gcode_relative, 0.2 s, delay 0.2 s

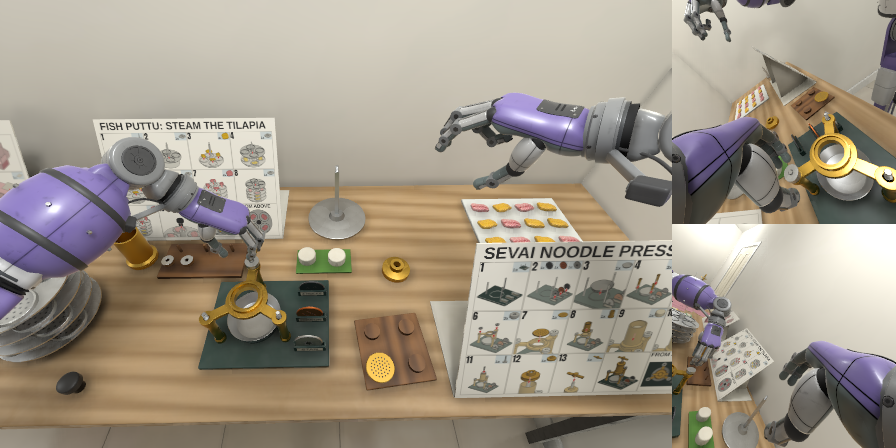R 449 -183 362, 32 38 -87, 56 66 50, 60, tips 15 10 124, 24 85 125, 7 85 125, -10 40 66. L 442 189 159, 1 0 -100, -3 100 0, 35, tips 15 -22 124, 23 -72 125, 6 -72 125, -10 -41 65. Base. Head 0 48. Camera 99 -1 621, 67 0 -74, 0 -100 0

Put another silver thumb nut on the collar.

T1 G91 G1 X0.0 Y0.0 Z0.0 A0.0 B0.0 C0.0 S59.5
T2 G91 G1 X-10.0 Y41.3 Z4.1 A-0.4 B0.0 C12.5 S38.4
T2 M100 (index) 0.0 -1.1 0.0
T2 M100 (middle) 0.0 -1.0 0.0
